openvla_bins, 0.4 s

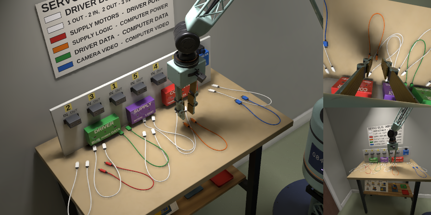R 96 11 1725, 4 74 67, -79 43 -43, 37. Base. Camera 1198, -8 -77 -64

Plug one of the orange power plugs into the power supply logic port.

132 158 152 123 131 125 27 128 128 128
